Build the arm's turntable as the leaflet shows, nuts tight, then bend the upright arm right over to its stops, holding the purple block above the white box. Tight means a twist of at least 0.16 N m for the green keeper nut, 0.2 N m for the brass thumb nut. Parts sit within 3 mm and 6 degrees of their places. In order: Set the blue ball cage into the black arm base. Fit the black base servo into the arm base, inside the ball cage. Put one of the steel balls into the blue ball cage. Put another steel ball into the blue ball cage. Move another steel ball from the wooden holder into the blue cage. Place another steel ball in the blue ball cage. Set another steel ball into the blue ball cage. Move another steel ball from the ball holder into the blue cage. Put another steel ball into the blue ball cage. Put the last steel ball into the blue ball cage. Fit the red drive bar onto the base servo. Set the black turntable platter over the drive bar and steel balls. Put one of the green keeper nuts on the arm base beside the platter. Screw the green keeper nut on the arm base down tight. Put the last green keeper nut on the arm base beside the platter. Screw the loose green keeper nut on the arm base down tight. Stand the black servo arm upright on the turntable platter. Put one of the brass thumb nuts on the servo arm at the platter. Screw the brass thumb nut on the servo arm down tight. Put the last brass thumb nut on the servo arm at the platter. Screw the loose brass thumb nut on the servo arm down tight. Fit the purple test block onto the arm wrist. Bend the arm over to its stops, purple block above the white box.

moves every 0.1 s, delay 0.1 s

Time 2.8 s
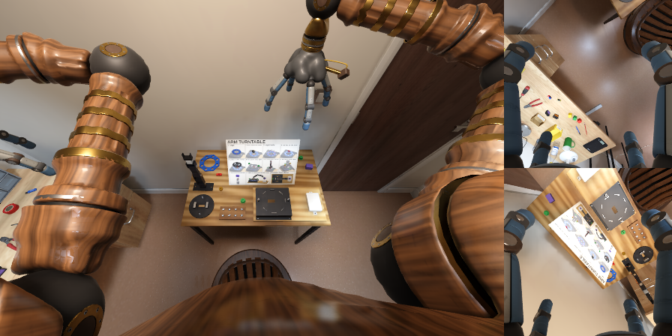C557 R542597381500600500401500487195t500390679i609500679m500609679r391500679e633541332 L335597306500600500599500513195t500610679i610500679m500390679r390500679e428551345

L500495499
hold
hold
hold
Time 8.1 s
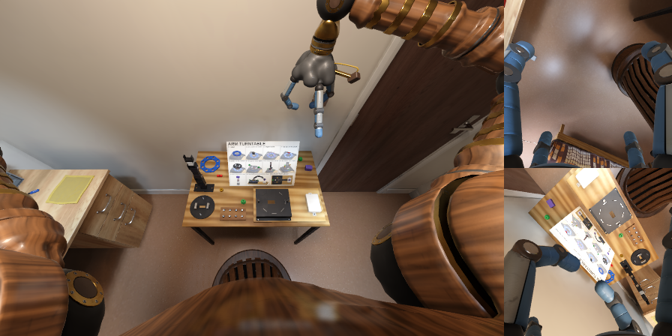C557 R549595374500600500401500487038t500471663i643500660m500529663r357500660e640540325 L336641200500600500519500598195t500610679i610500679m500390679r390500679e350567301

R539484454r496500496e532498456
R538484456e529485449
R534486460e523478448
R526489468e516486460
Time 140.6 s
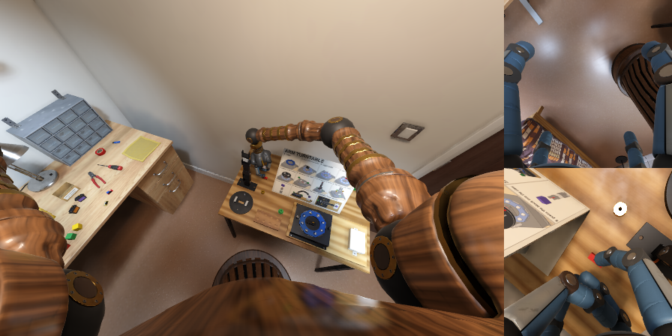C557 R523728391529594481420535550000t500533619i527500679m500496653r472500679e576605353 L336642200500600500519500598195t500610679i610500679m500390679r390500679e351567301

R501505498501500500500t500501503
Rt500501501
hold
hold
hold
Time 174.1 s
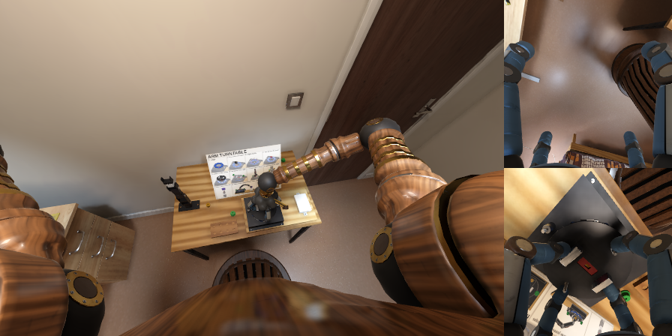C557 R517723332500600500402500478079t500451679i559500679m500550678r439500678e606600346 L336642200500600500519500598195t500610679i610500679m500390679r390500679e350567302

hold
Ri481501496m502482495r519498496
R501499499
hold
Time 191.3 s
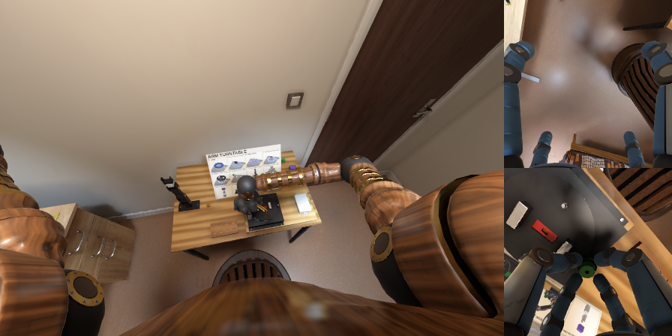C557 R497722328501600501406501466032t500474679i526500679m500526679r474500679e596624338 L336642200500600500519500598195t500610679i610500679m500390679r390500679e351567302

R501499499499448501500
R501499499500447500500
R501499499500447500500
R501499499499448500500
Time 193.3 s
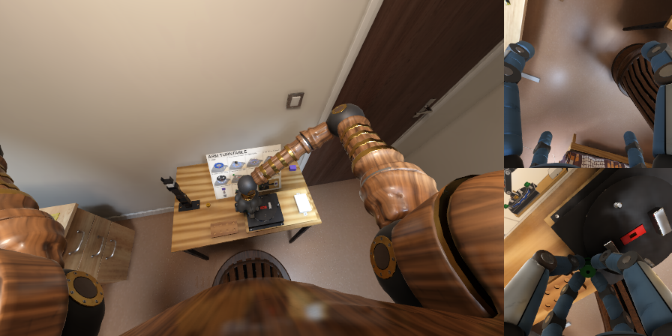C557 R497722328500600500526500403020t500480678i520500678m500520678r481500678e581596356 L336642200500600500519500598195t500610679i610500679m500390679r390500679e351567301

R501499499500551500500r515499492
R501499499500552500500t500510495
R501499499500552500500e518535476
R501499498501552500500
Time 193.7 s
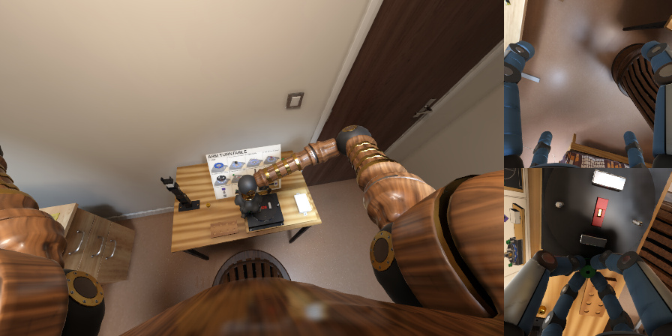C557 R497722328500600500452500412019t500481678i519500678m500519678r481500678e591612347 L336642200500600500519500598195t500610679i610500679m500390679r390500679e350567301

R501499498501552500500
R501499499500552500500
R501499499500552500500
R501499499500552500500
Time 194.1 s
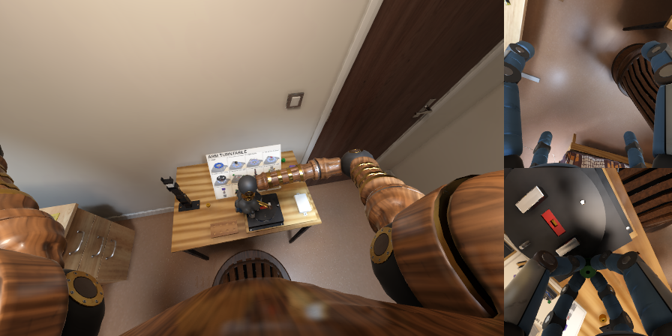C557 R497722328500600500401500483019t500481678i519500678m500519678r481500678e599633330 L336642200500600500519500598195t500610679i610500679m500390679r390500679e350567301

R501499499501551500500
R501499498501551500500e499535463
R501499499500552500500
R501499499500552500500
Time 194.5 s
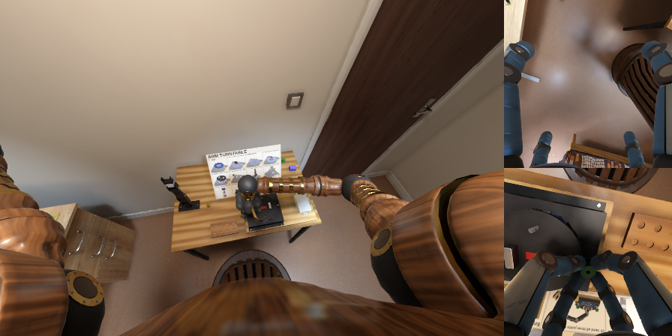C557 R497722328500600500413500550019t500481678i519500678m500519678r481500678e600645317 L336642200500600500519500598195t500610679i610500679m500390679r390500679e351567302

R501499499501552500500
R501498499501552500500
R501498499500551500500
R501499499500551500500
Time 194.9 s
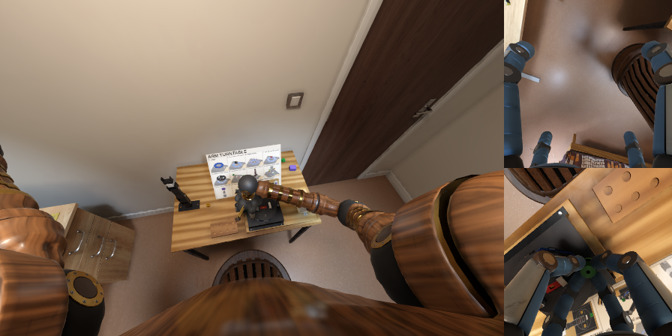C557 R497722328499600500485500599019t500481678i519500678m500519678r481500678e595662292 L336642201500600500519500598195t500610679i610500679m500390679r390500679e351567302

R501499499501552499500
R501498499501552499500
R501499499500551500500i485502491r514498492
R501499499500551500500
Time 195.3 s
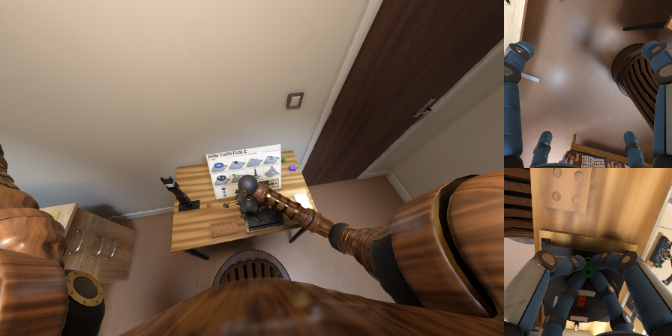C557 R497722329499600500560500580019t500481678i519500678m500519678r481500678e585671274 L336642201500600500519500598195t500610679i610500679m500390679r390500679e351567302

R501498499500552499500
R501498499501551499500
R501498499501543499500
R501498499500534500500
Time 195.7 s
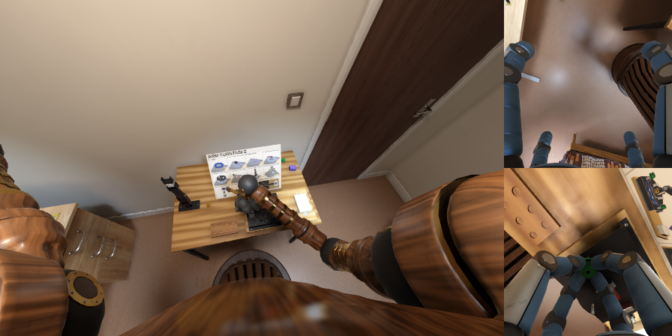C557 R497722329500600500597500524019t500481678i519500678m500519678r481499678e579673267 L336642201500600500519500598195t500610679i610500679m500390679r390500679e351567302

R501498499500519500500
hold
Rt500508495i488502493m499488493r512498494
R501498499500500500500t500506496i490502495m499490495r509498495
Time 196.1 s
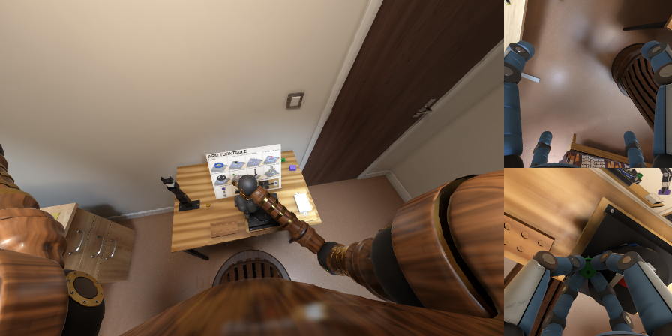C557 R497722329500600500600500492019t500481678i519500678m500519678r481499678e576674264 L336642201500600500519500598195t500610679i610500679m500390679r390500679e351567302

Rt500505497i493501496m500492496r507499496
R501498499500496500500t500502500i497500499m500497499r503500499
R501498498501490500500t500500501i501500500m500501500r500501500
R501499498501480500500t500499500m500501500r499500500
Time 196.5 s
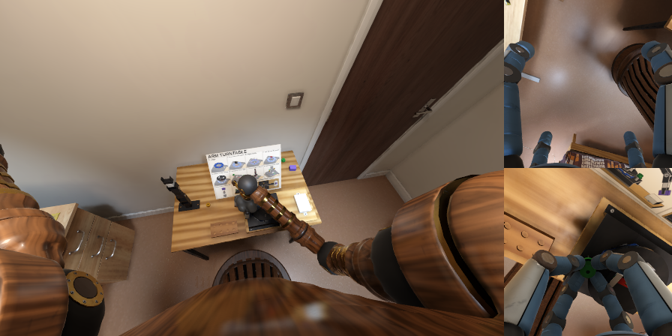C557 R497722329500600500600500495020t500480678i520500678m499520678r480499678e576674265 L336642201500600500519500598195t500610679i610500679m500390679r390500679e351567302

R501499499500470500500t500499499i501500499m500502499r498500499e504498507
R502499499500459500500t500498499i501499499m501502499r497500499
R501500499500451500500t500498499i502499499m501503499
R501500500500448500500t500498500m500502500e516492524
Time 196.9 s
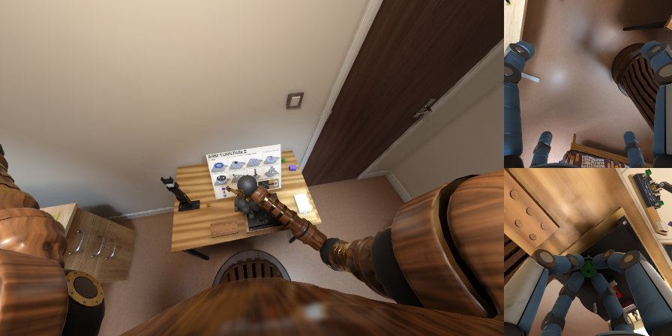C557 R497722328500600501592499538024t500478678i522501678m499522678r478499677e580673269 L336642201500600500519500598195t500610679i610500679m500390679r390500679e351567302

R501500500499448501500m500501500
R502499499499448501500t500499501i501500501m500501501r499501501
R502499499500448500500t500498500i501500501r498501501
R501499499500448500500t500498500i502500501m500501501r498501501
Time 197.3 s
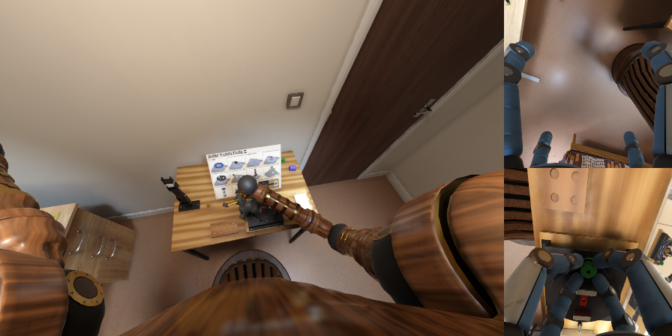C557 R497722328500600500528500596029t500476679i524500678m500524678r476499678e591665287 L336642201500600500519500598195t500610679i610500679m500390679r390500679e351567302

R501500499500448501500m500501501
R501500500499448501500
R501499499499448500500
R501499499499448500500
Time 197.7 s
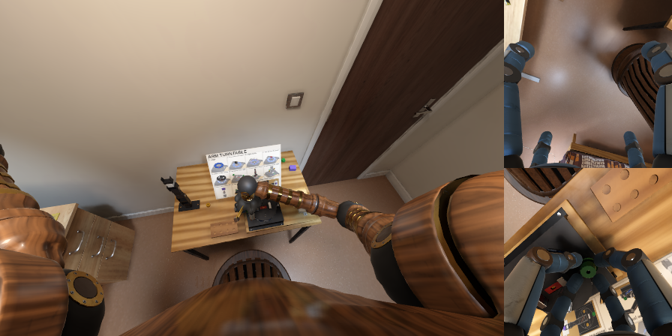C557 R497722328501600501450500587032t500474678i526500679m500526679r475500678e598653306 L336642201500600500519500598195t500610679i610500679m500390679r390500679e351567302

R502499499499448501500
R502499499499448501500
R502499499500448501500
R501500500500448500500
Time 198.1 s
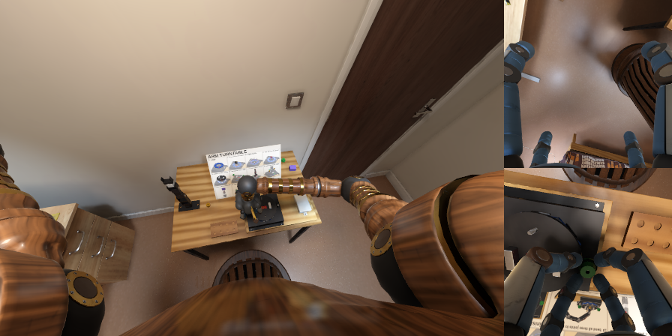C557 R497722328500600501403500525032t500474678i526500679m500526679r475500678e600638325 L336642201500600500519500598195t500610679i610500679m500390679r390500679e351567302

R501500500499448500500
R501499499499448500500e489459537
R502499499500448500500
R502499499500448500500
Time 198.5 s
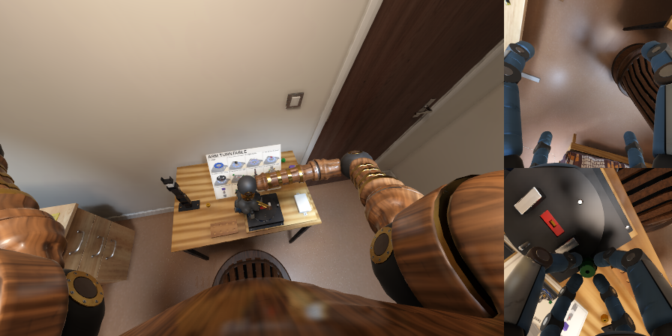C557 R497722328500600501415501448032t500474678i526500679m500526679r475500678e595621341 L336642200500600500519500598195t500610679i610500679m500390679r390500679e351567302

R502499499499448500500
R501499500499448500500
R501499500499448500500
R501499499500448500500
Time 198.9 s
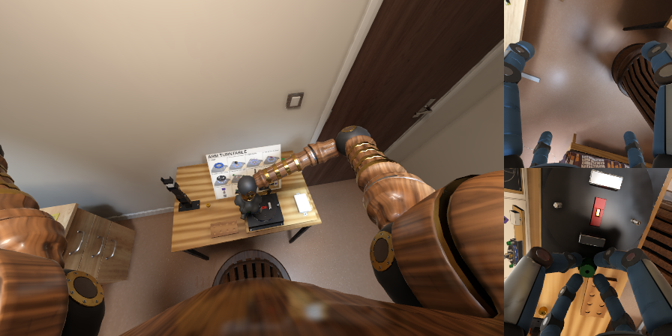C557 R497722328500600501478501402032t500474678i526500679m500526679r475500678e586604352 L336642200500600500519500598195t500610679i610500679m500390679r390500679e351567302

R501499499500449500500
R501499499499456500500e474468515
R501499500499466500500
R501499499500481500500
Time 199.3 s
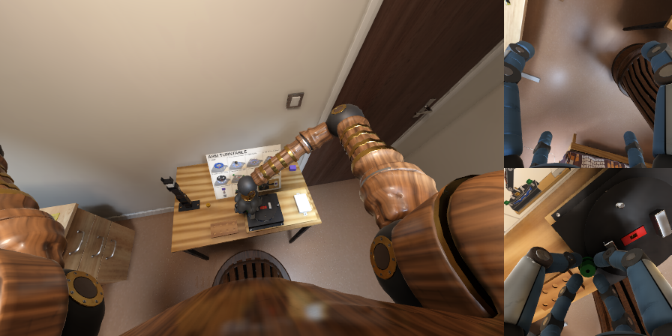C557 R497722328500600501542500409032t500474678i526500679m500526679r475500678e577593357 L336642200500600500519500598195t500610679i610500679m500390679r390500679e351567302

R501499499500494501500
hold
hold
R501499499500502500500t500502501i498500501m500497500r502500501
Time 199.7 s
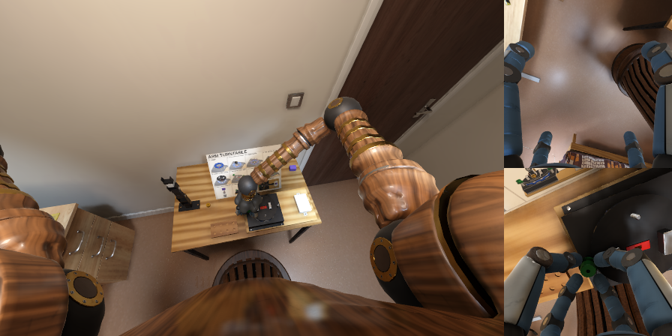C557 R497722328500600500557500418032t500474678i526500679m500526679r475500678e575590359 L336642200500600500519500598195t500610679i610500679m500390679r390500679e351567302

R501500499500504500500t500504501i495500501m500495500r504500501
R501500499500508500500t500505500i495500500m500494500r505500500
R501499499500513500500t500502499i497500499m500498499r502500499
R501499499500521500500t500505498i492500497m500493497r507500497
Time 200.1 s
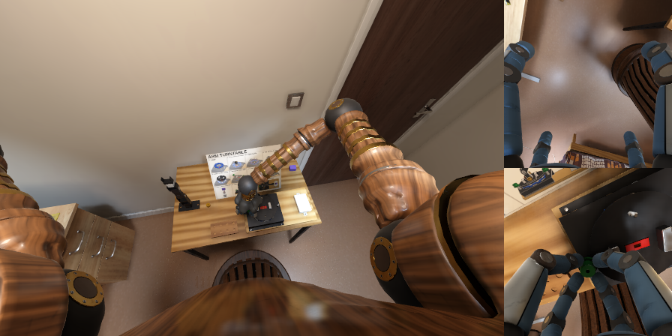C557 R497722328500600500551500414024t500478679i522500680m500522679r478500679e576591358 L336642200500600500519500598195t500610679i610500679m500390679r390500679e351567301

R501500499500530500500t500509496i486500493m500487493r513500494
R501500499500540500500t500512494i481500490m500482491r518500491
R501500499500548500500m500483491
R501500499500551500500i484501490m500484491r516499491e522534481
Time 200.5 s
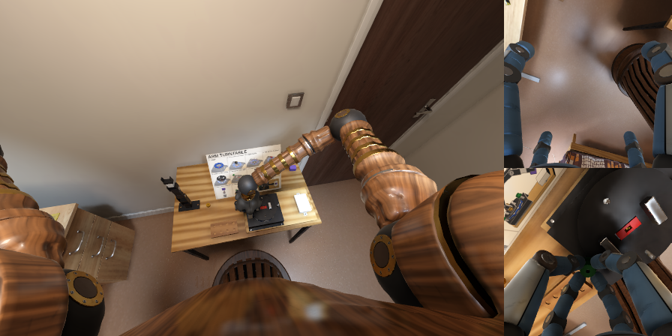C557 R497722328500600500499500400019t500480678i519499679m500519678r481500678e586604352 L336642200500600500519500598195t500610679i610500679m500390679r390500679e351567301

R502499499501552500500i484501491m500485492r515499492
R502499499501552500500t500510495i485501492m500486492
R501500499500552500500
R501500499500552500500
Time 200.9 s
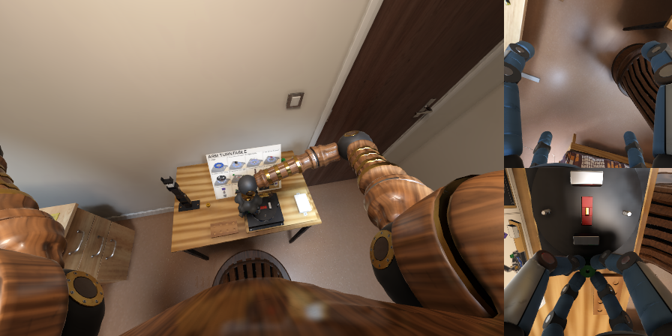C557 R497722328500600500428500430019t500480678i519500678m500519678r481500678e596620341 L336642200500600500519500598195t500610679i610500679m500390679r390500679e351567301

R501499498500552500500
R501499498500552500500t500509495i486501492r514499492
R501500498501551500500
R501500498501551500500e502535465
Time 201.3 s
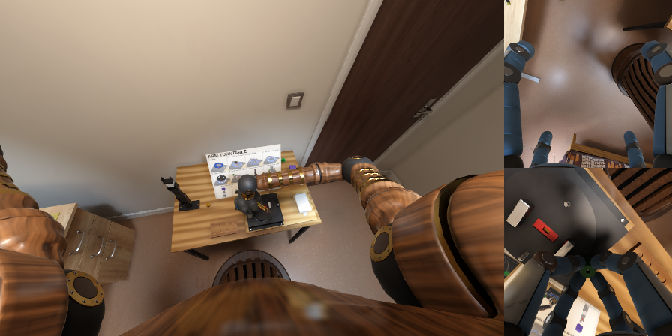C557 R497722328500600500400500503019t500481678i519500678m500519678r481500678e600637325 L336642200500600500519500598195t500610679i610500679m500390679r390500679e351567301

R501499498500552500500
R501499498500552500500
R501499498500552500500
R501499498500551499500
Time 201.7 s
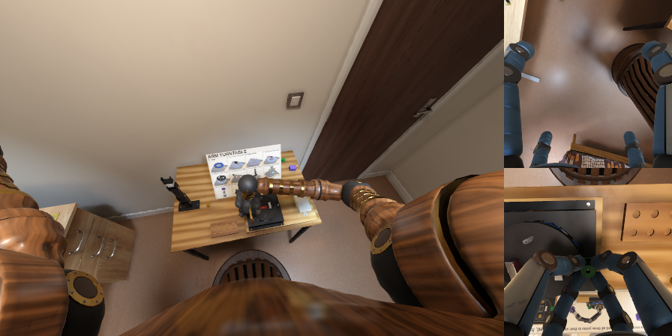C557 R497722328499600500432500573019t500481678i519500678m500519678r481501678e599652307 L336641200500600500519500598195t500610679i610500679m500390679r390500679e351567302

R501499498500551499500
R501499498501552500500t500509495i485501492m499485492r515498492
R501499498501552500500
R501499498500552499500
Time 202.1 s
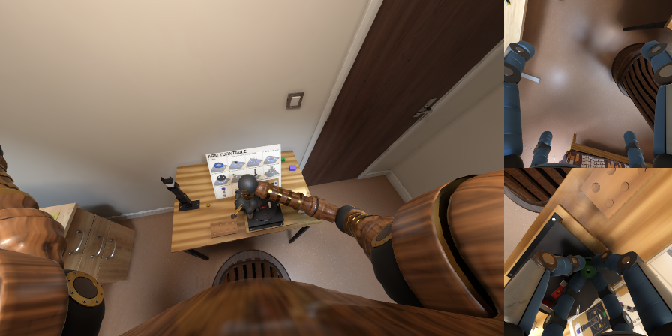C557 R497722328499600500504500600019t500481678i520500679m500519678r481500678e592665287 L336642201500600500519500598195t500610679i610500679m500390679r390500679e351567302

R501499498500551499500
R501499498501551499500
R501499498501552500500
R501499498501552500500
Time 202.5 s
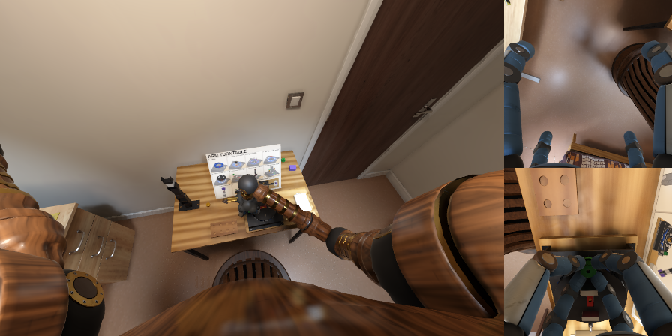C557 R497722328500600500574500567019t500481678i520500679m500519678r481500678e583672271 L336642201500600500519500598195t500610679i610500679m500390679r390500679e351567302

R501499499500550499500
R501499499500543499500
R501499499500534500500
R501499499501519500500
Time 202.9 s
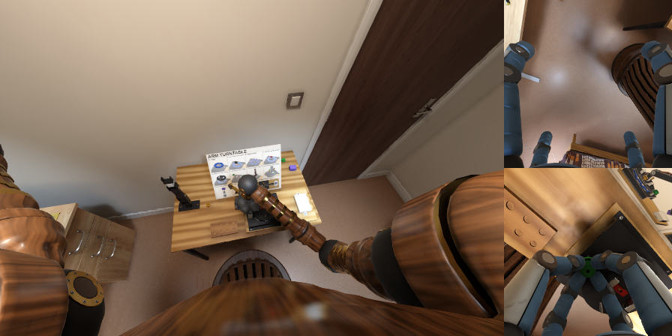C557 R497722329500600500600500509019t500480678i520500679m500519678r481500678e577674266 L336642201500600500519500598195t500610679i610500679m500390679r390500679e351567302

hold
R501499499500500500500t500508496i487502493m499488494r513499493
Rt500507497i490502495m499490495r510499495
Rt500505497i492502496m499493496r508500496
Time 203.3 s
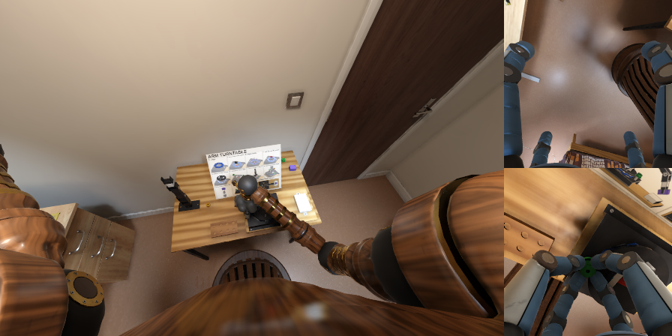C557 R497722329500600500600500492019t500480678i520500679m500519678r481500678e577674265 L336642201500600500519500598195t500610679i610500679m500390679r390500679e351567302

R501499499500496500500t500502499i497500499m500497499r503500499
R501500499500490500500t500499500i501500500m501500500r500500499
R501500499500480500500t500499500m500501500r499500500
R501500499500470500500t500498500i502500500m500502500r498500500e503498506
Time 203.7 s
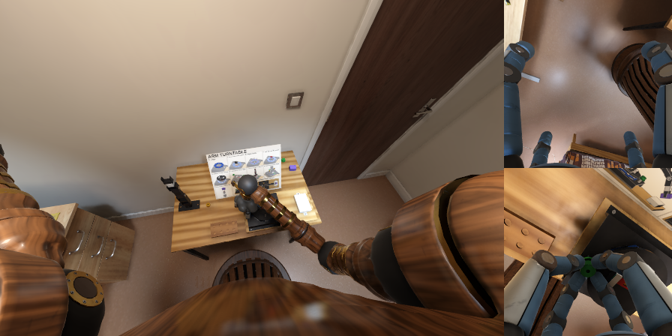C557 R497722329500600500600500503022t500479679i521500679m499520679r480499678e578673266 L336642201500600500519500598195t500610679i610500679m500390679r390500679e351567302

R501500499500459500500t500498500i502499500m500502500r498500500
R501500499500452500500t500497499i503499499m501503499r497501499
R501499499500449500500t500498499
R501499499500448501500t500499500i502500500r498500500
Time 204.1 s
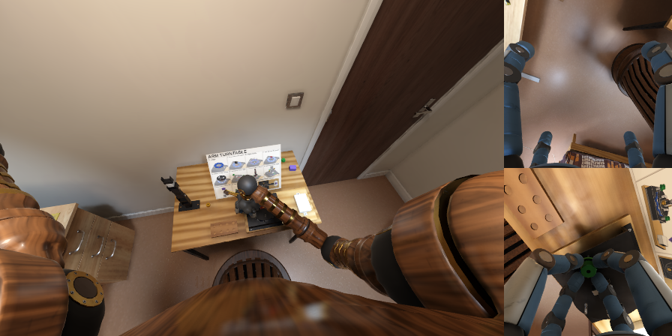C557 R497722328501600500578499563027t500476678i524500678m500523678r477500678e584671274 L336642201500600500519500598195t500610679i610500679m500390679r390500679e351567302

R501499500500447501500t500499501m500502501r498500501
R502500500500447501500m500502501
R501500499499448501500i501500500e519480540
R501499499499448501500
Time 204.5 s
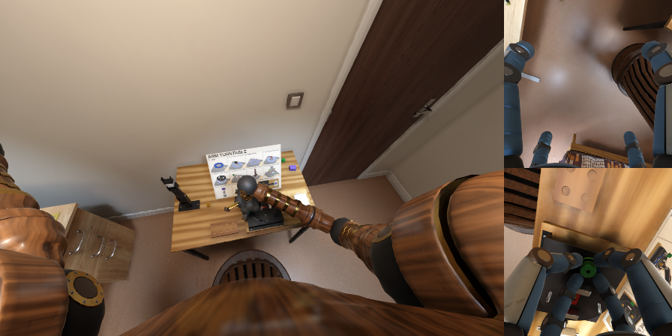C557 R497722328501600501518499598030t500475679i525500679m500525678r476500678e592665287 L336642201500600500519500598195t500610679i610500679m500390679r390500679e351567302

R501499499499448501500r499500500
R501499499499448500500
R501500499500448500500
R502500499500448501500
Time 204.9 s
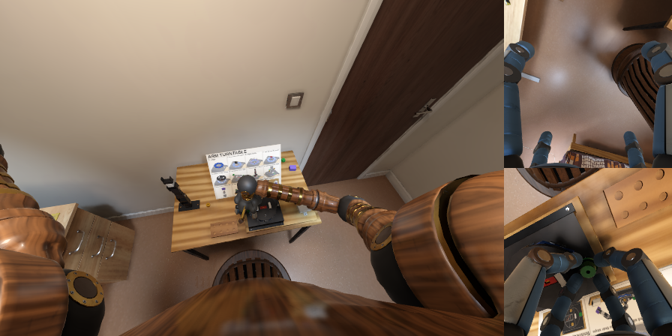C557 R496722328501600500434500575031t500475679i526500679m500525679r475500678e599650311 L336642201500600500519500598195t500610679i610500679m500390679r390500679e351567302

R502499499499448501500
R501499499499448500500
R501499499499448500500
R502499500499448500500
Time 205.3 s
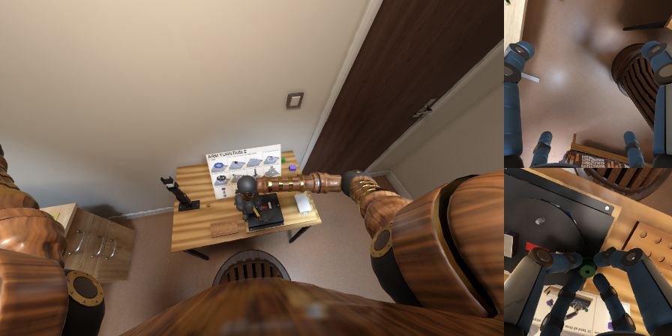C557 R496722328501600501400501505031t500475679i526500679m500525679r475500678e599634329 L336642201500600500519500598195t500610679i610500679m500390679r390500679e351567302

R502499500499448501500e490459536
R501499499499448501500
R502499499499448500500
R502500499500448500500
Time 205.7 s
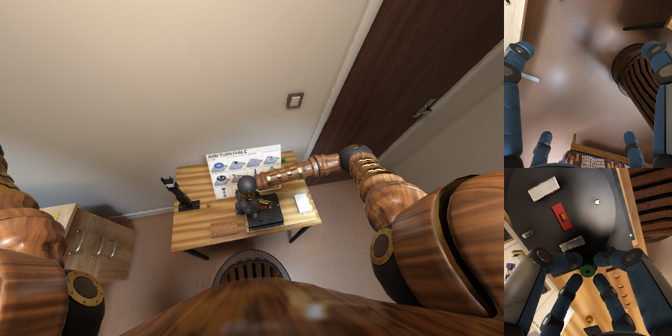C557 R497722328500600500427500432031t500475679i526500679m500525679r474500678e593617344 L336642200500600500519500598195t500610679i610500679m500390679r390500679e351567302

R501499500500448501500
R501499499499448500500
R501499499499448500500
R501499500500449500500
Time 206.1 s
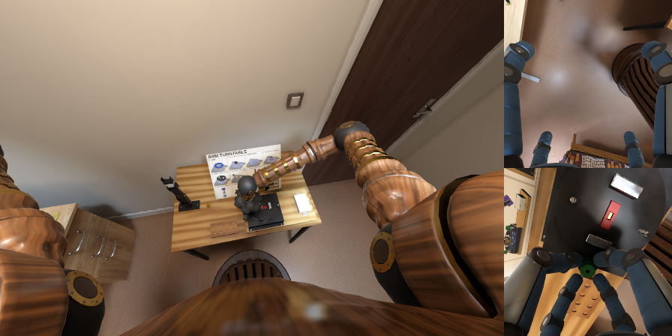C557 R497723328500600500498500400031t500475679i526500679m500525679r474500678e584601354 L336642200500600500519500598195t500610679i610500679m500390679r390500679e351567302

R501499500500456500500
R501499499499466500500e479475511
R502499499499481500500
hold
